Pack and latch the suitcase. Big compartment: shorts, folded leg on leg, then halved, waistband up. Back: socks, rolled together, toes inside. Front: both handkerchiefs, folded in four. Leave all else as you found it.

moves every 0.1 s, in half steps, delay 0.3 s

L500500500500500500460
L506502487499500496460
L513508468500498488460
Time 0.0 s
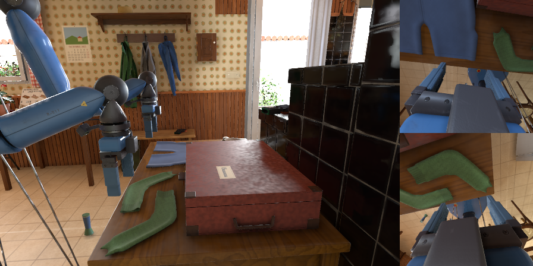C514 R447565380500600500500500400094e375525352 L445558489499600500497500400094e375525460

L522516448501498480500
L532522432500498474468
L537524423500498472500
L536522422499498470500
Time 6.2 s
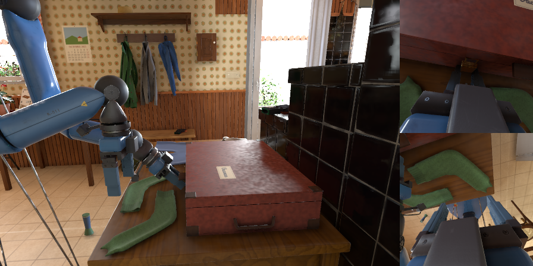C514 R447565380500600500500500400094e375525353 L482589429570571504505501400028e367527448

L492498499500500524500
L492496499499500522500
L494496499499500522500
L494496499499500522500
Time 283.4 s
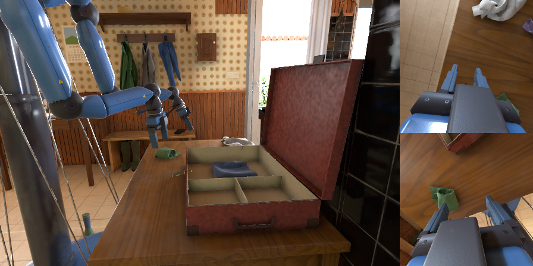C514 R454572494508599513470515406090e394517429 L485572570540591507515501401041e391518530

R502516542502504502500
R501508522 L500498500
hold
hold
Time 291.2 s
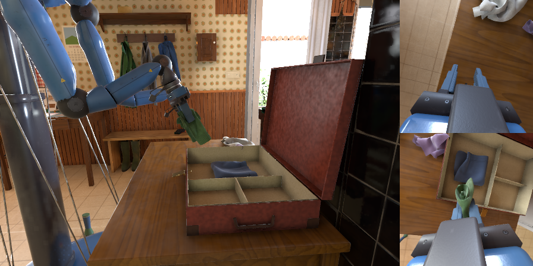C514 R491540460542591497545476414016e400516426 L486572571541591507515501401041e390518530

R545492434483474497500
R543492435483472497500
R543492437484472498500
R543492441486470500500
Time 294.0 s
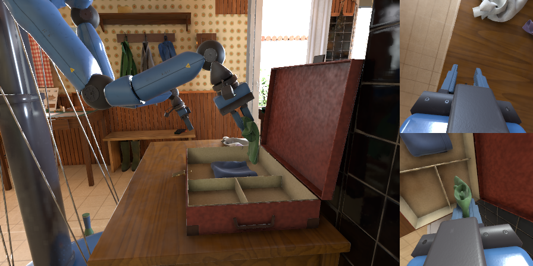C514 R534538402547588503588453505016e429507409 L485572571541591507515501401041e390520530

R500536500e500540500 Le505538503
R500536500e500538500 Le507536503
R500532500e500534500 L500500500e507532503
R498528500e500528500 Le505528503
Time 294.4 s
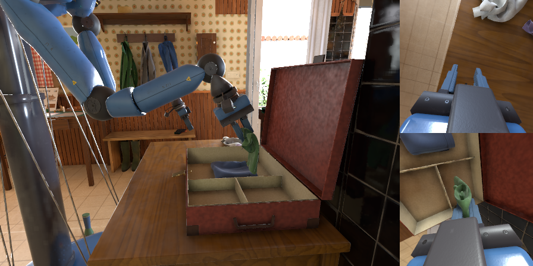C514 R534546402547588503588453505016e429515409 L486572571541591507515501401041e391528530

R498520500e500522500 L500500500e505522503
R500514500e500514500 Le504514501
hold
hold
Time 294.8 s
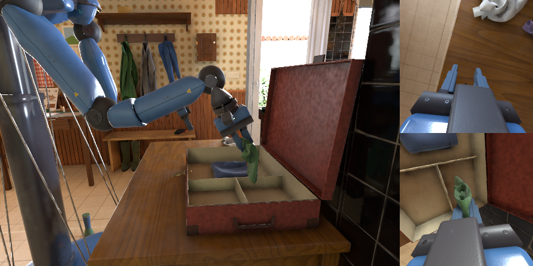C514 R534553402547588503588453505016e429523409 L486572571541591507515501401041e392535530

hold
hold
hold
hold
hold
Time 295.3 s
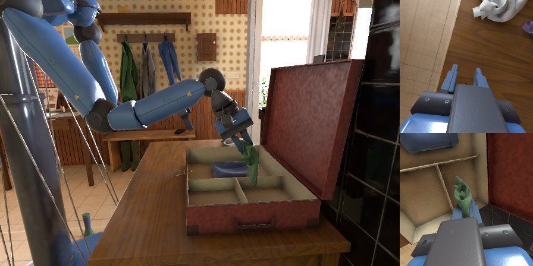C514 R534554402547588503588453505016e430524409 L486572571541591507515501401041e392537531

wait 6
R499510496
R501520494500500502500
R503528491499500504500
R504532489499498504500
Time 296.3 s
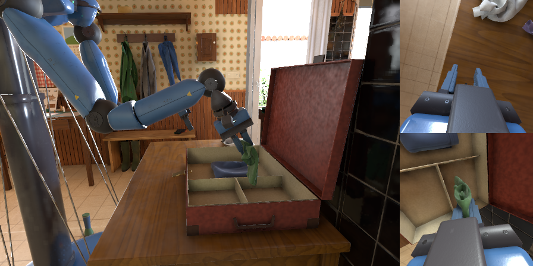C514 R534554402547588503588453505016e429524409 L486572571541591507515501401041e392537531

R506534489499498504500
R506534489499500504500
R511530492
R516528496500500502500
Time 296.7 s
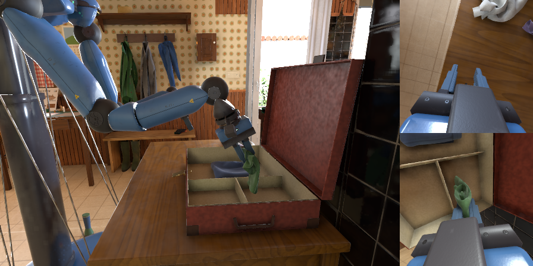C514 R535561400544590503590456506016e430524408 L486572571541591507515501401041e392537531

R524522498
R530518499
R531518501
R529520502500500498500
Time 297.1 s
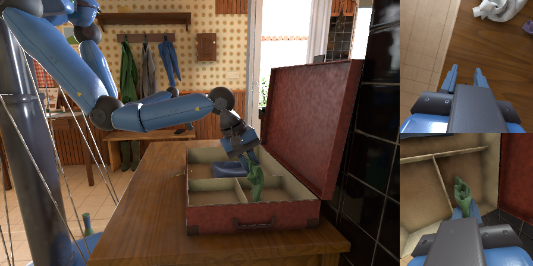C514 R538568399542591502591458506016e433522407 L486572571541591507515501401041e392537531

R528520500499500494500
R528520500501500492500
R529522502501500492500
R531522501501500492500
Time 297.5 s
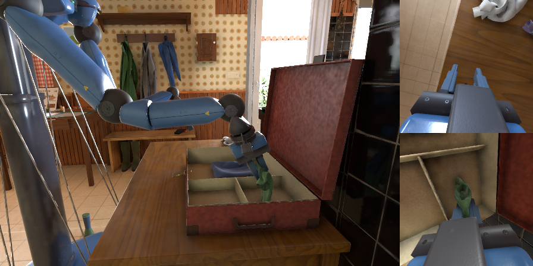C514 R545573399543590502590457505016e439517407 L486572571541591507515501401041e392537531

R531522503500498488500
R531522501500498486500
R529524502499500482500
R529522502501500480500
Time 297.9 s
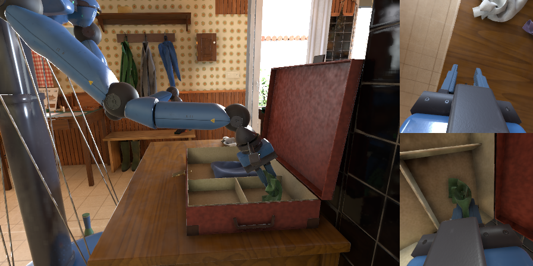C514 R552578399549587503587451505016e444513406 L486572571541591507515501401041e392537531

R520520501502500484500
R514510500500500488500
R506506501
hold
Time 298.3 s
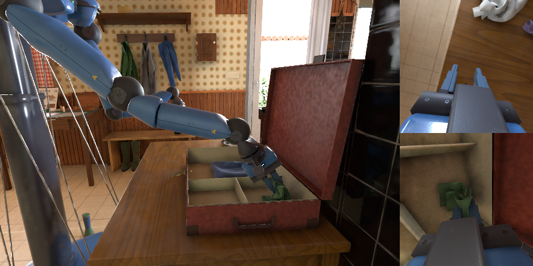C514 R558583400559580504580440505016e447509406 L486572571541591507515501401041e392537531

R500498500
hold
R498500500500500498500
R498502500499500496500
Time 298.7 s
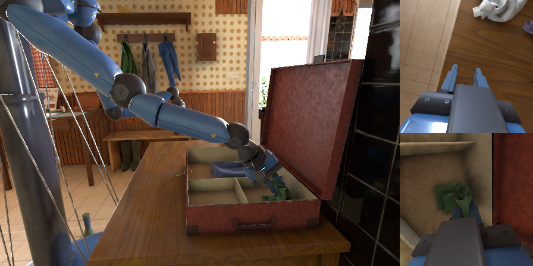C514 R560584400562578504578438505016e449507406 L486572571541591507515501401041e392537531

R496506501501500492500
R494508501500500490500
R494508501500500490500
R494506503500500490500
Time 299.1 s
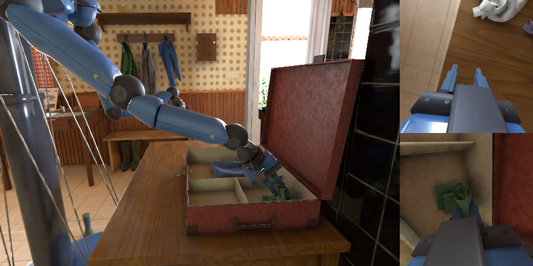C514 R560584400564577503577436505016e448508406 L486572571541591507515501401041e392537531

R496506501500500490500
R494506501500500490500
R496504501501500492500
R496504501
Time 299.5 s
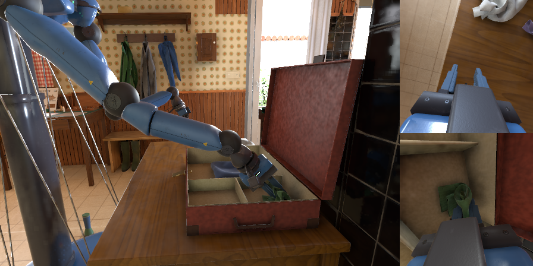C514 R558586400569572504572430505016e444512406 L486572571541591507515501401041e392537531

R498500500500500498500
hold
hold
hold
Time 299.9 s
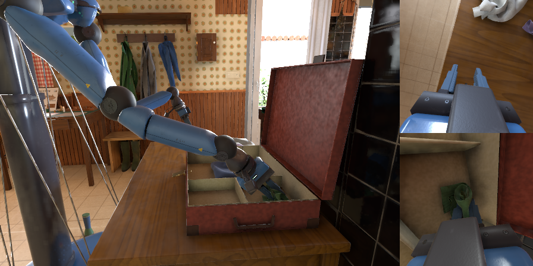C514 R557587400573569504568427504016e441515406 L486572571541591507515501401041e392537531

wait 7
R500498500500500500536
R504496499
R508492501
R510488500
R510488500
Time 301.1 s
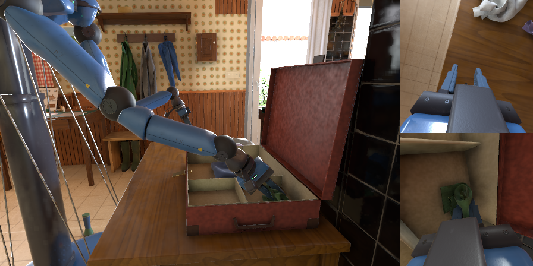C514 R558587400573568504568427504016e441515407 L486572571541591507515501401041e392537531

hold
hold
R500498500
hold
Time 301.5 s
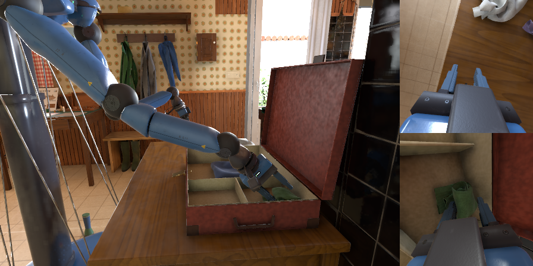C514 R560585400573568504568427504052e443513406 L486572571541591507515501401041e392537531

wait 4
R496496499
R490490500
R484486500
R482484501
R482484499
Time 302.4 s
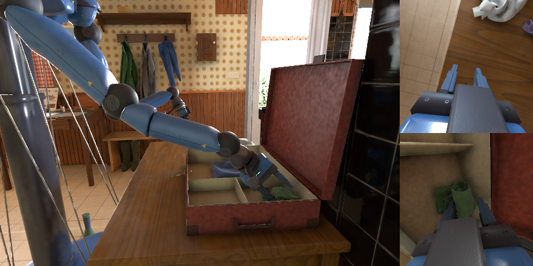C514 R560584400573568504568427504052e442514406 L486572571541591507515501401041e392537531

R482482499
R484482498
R482484499
R482484499
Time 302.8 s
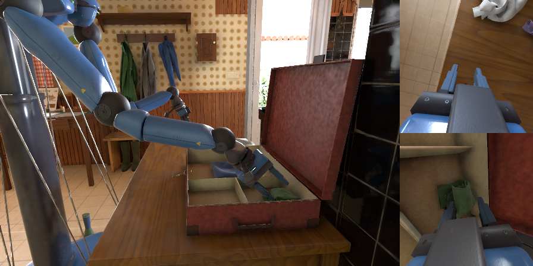C514 R556581400573568504568427504052e436520407 L486572571541591507515501401041e392537531

R484482500
R486486500
R490492500
hold
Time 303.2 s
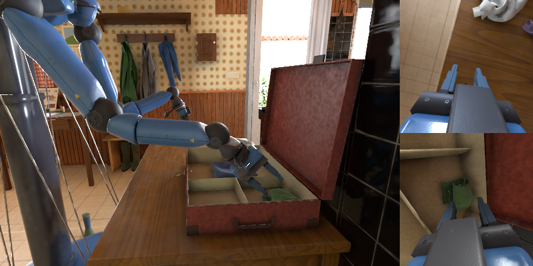C514 R552577400573568504568427504052e430524407 L486572571541591507515501401041e392537531

R500498500
hold
R500498500
hold
